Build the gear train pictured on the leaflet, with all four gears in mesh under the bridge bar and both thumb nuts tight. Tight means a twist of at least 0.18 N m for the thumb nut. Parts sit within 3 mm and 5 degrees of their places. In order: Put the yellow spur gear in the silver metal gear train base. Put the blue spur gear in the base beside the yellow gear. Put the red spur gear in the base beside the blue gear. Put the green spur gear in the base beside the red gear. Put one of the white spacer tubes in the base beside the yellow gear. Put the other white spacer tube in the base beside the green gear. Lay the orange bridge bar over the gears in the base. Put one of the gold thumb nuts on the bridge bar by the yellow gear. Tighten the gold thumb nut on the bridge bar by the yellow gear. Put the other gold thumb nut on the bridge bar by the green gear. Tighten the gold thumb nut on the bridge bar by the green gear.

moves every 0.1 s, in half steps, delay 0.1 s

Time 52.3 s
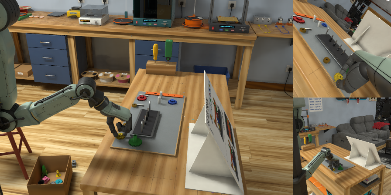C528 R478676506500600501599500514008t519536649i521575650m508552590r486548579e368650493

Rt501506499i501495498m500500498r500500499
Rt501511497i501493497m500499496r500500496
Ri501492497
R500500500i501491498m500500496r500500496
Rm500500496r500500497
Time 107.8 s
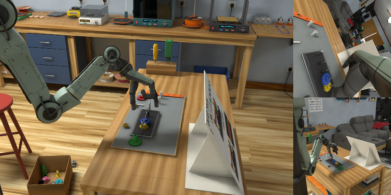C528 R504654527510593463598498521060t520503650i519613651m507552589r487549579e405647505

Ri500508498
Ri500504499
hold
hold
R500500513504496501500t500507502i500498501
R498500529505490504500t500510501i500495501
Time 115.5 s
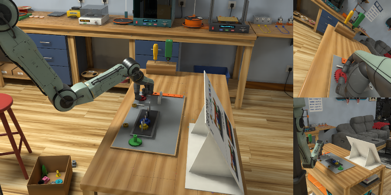C528 R500681594500600501556499583007t522537628i524574630m508552583r487549574e417641518

Rm500500496r500501497
hold
Rm500501497r500501497
hold
R499498502
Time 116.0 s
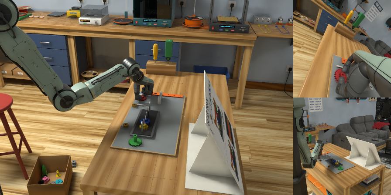C528 R500681594500600501556499583007t522537628i524574630m508553577r487550570e417641518

R499494502m500501499r500501499
R501492502
R502490501t501504499i501495498
R501488498
R501488498
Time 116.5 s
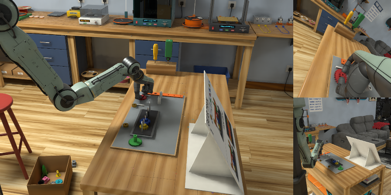C528 R500680594500600501556500583007t522537628i524573630m508554576r487551568e418641518

R501488498
hold
R500498500
hold
hold
R499500496500504500500
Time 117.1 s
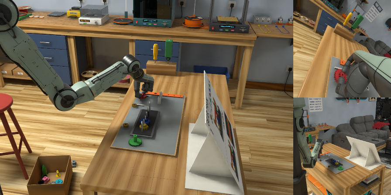C528 R500678594500600501556499583007t523537628i524573630m508554575r487551568e418641518

R499498489501510502500
R500498485501516502500
R501496484500522500500
R501496482500524500500
R501496482499522502500
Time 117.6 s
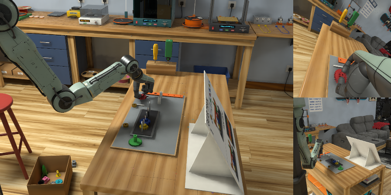C528 R500677591499600502566500575007t523537628i524573630m508554575r487551568e416642517

R499500481499522502500t500505498i501495498
R499500481499522502500t500506498i501494498
R501498484499520502500
R500496485500518500500
R499498489500514500500
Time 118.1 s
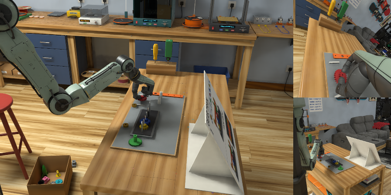C528 R500677586497600502579501561007t522537628i524573631m508554575r487551568e413643515

R500500494499510502500
R501500496
hold
hold
hold
R497492489501500498500
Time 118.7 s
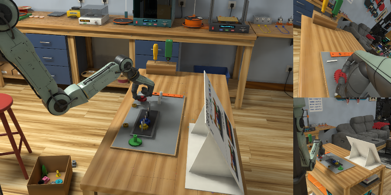C528 R501676584497600503585501553007t522537628i524573631m508554575r487551568e412644515

R494484477501502498500
R491476466502502499500
R490470457502502499500
R488470455502504499500
R488472455
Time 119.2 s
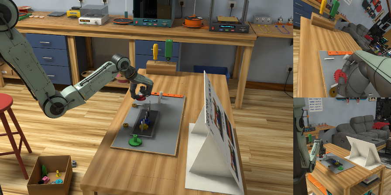C528 R499671577499600504585499552007t522537628i524573631m508554575r487551568e408645511

R489478451500502500500
R492482448
R495488444
R497488445
R497488445
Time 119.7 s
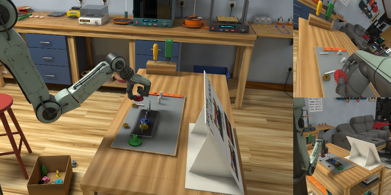C528 R496665563500600505586497550007t522537628i524573631m508554575r487551568e404647505

R497488445
R499488446
R505488447
R513492450
R522496454
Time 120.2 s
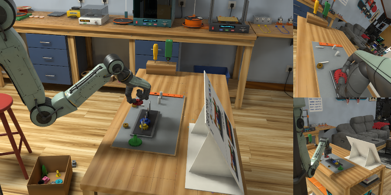C528 R496662548500600505586498551007t522537628i524573631m508554575r487551568e402648501

R531500459
R533504464
R532506468
R526508474
R517510484
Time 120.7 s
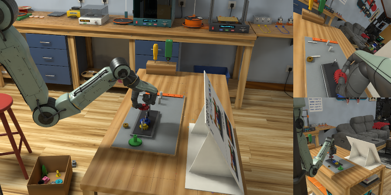C528 R504662537499600505586498551007t522537628i524573631m508554575r487551568e407647499

R509508492
R502506499
R499504502
R499502502
R500502500
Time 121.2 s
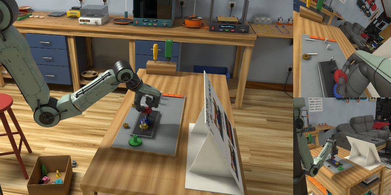C528 R506664535499600505586498550007t522537628i524573631m508554575r487551568e407647498

hold
hold
hold
R502500501502500501500
R502502499
R502504499
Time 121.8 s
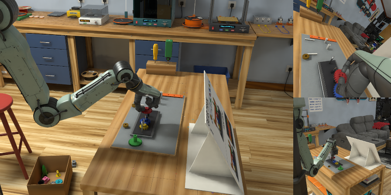C528 R506665535499600506586498550007t522537628i524573631m508554575r487551568e407647498

R500506500
hold
R498504499
R498506499
R500506500
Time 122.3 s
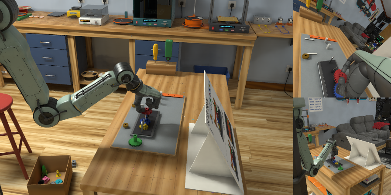C528 R506666534499600506586498550007t522537628i524573631m508554575r487551568e407647498

R500506500t501503499i500496498
R500508500m500500501r500500501
R500508500m500500502
R500508500
R500508500
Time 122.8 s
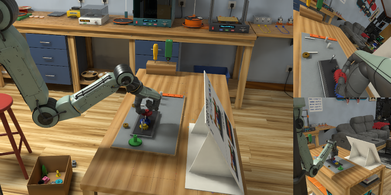C528 R506668534499600506586498550007t523537629i524573631m508554576r487551568e406647498

R500506500
R499504502
R499504502
R500504500
R500504500
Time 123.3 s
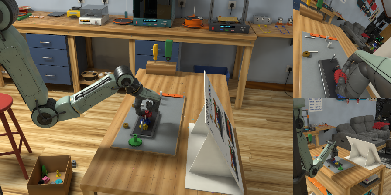C528 R506670535499600506586498550007t523537629i524573631m508554577r487551568e405648498

R499504502
R499504502
R500504500
R500504500
R500504500
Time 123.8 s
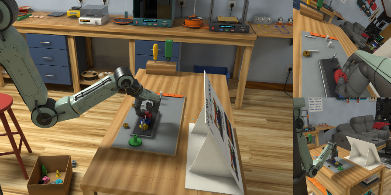C528 R506671535499600506586498550007t522537629i524573631m508554577r487551568e405648498

R500504500
R500504500
hold
hold
R502500501
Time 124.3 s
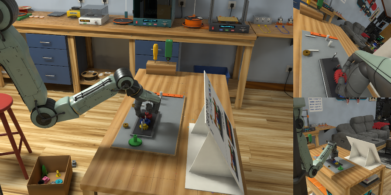C528 R506672535499600506586498550007t522537629i524573631m508554577r487551568e405648498

hold
R500500500
Rt500503499i500497498
Rt500501500i500499500
Rt500499500i500501500
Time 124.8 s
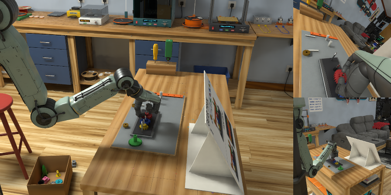C528 R506672535499600506586498550008t522537629i524573631m508554577r487551568e405648498

hold
Rt500499500i500501500
Rt500498500i500501500
Rt500496500i499503500
Rt500495500i499506500m500499504r500499503
Rt500498500m500499507r500499506
Rm500500507r500499506
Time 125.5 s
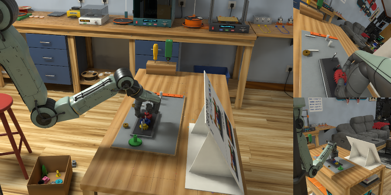C528 R506672535499600506586498550013t522532629i523576631m508554578r487551569e405648498

Rt500501500m500500507r500499506
Rt500501500m500499505r500498505
R501498498r500499504
R501490498
R500482500m500500501
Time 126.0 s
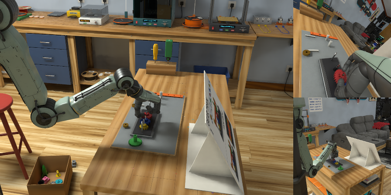C528 R506672534499600506586498550015t522532629i523580631m508552589r487548579e405648498

R500468500
R498456499
R498448501
R499450502501500502500
R502456501
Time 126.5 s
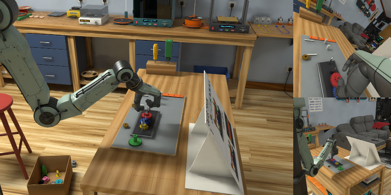C528 R506662534499600506586498550015t522532629i523581631m508552589r487549579e408647498

R502466499
R501482498
hold
R500500500
hold
hold
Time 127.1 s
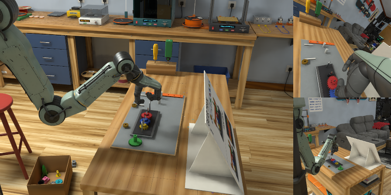C528 R506655534498600507586498550015t522532629i523581631m508552589r487549579e413646499

Rt500497505i499505506
Rt500486515i497518516
Rt501470519i497534517
Rt499464513i499532510
Rt497471503i500523501
hold
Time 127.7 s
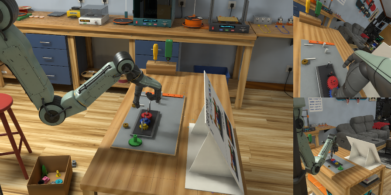C528 R506655534498600506586498550062t523502649i519615650m508552589r487549579e413646499

hold
hold
Rt500499500
hold
hold
hold
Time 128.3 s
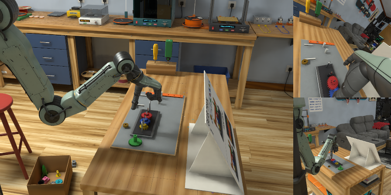C528 R506655534498600507586498550082t520487647i520623649m508552589r487549579e413646499

R495500490498504499500t500502501i500498501
R492500479498506499500t500505501i500494501
R488500469500508500500t500508501i500491501
R488500461500512500500t500510500i500490500
R488500457498514499500t500510500i500491500
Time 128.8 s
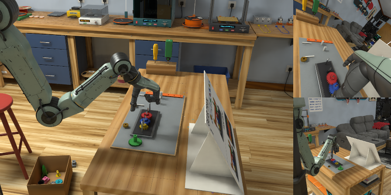C528 R505655530499600506588498547073t520492649i520616650m508552589r487549579e410646498

R486502456498512499500t500510500i500491500
R486502456498512499500t500510500i500490500
R485502458498512499500t500511500i500489500
R485500458496512499500t500511500i500489500
R485498458496512501500t500511500i500490500
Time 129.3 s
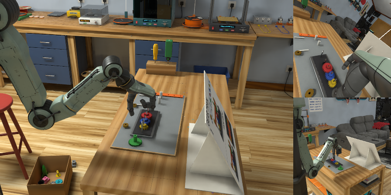C528 R501655518500600505593498535048t520509649i520600650m508552589r487549579e404648495

R488498457498512501500t500511500i500490500
R487498459498512499500t499510500i500489500
R487498459498512499500t500509500i501489500
R485500460498512499500t500509500i500494500
R483502464498512499500t500501500
